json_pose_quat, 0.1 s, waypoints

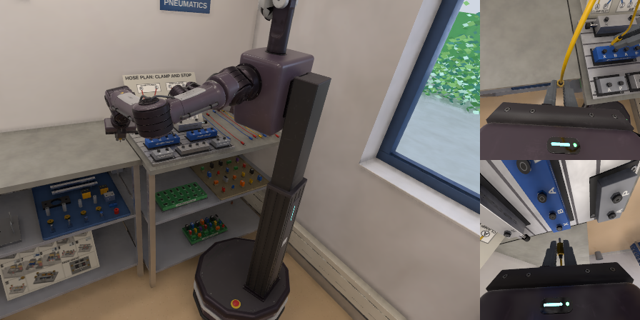R 557 133 954, 33 47 -82, -82 57 0, 13. L 518 340 991, 49 -30 -82, -53 -85 0, 13. Base. Camera -458 1032 1612, 43 -75 -51, -82 -56 14
{"right": {"position": [0.557, 0.133, 0.954], "rotation": [0.267, -0.440, 0.846, 0.140], "gripper": 0.013}, "left": {"position": [0.518, 0.340, 0.991], "rotation": [0.080, 0.917, -0.262, 0.290], "gripper": 0.013}, "base": [0.000, 0.000, 0.000]}

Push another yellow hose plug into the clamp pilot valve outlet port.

{"right": {"position": [0.556, 0.131, 0.941], "gripper": 0.000}, "left": {"position": [0.518, 0.341, 0.991], "gripper": 0.000}}
